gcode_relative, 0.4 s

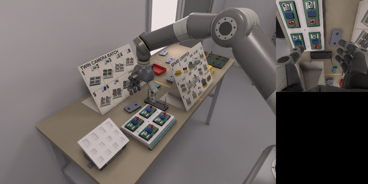R 734 -52 143, -1 0 -100, 100 4 -1, 109, tips 0 -72 177, 30 61 178, 0 61 178, -30 61 178. Base. Camera 166 517 739, 59 -55 -59, -68 -73 0

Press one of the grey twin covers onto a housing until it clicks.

G91 G1 X66.9 Y10.1 Z-38.2 A0.0 B-0.1 C-3.5 S79.6
M100 (thumb) 0.0 11.4 -0.4
M100 (index) 0.0 -14.4 0.0
M100 (middle) 0.0 -14.3 0.0
M100 (ring) 0.0 -13.6 0.0
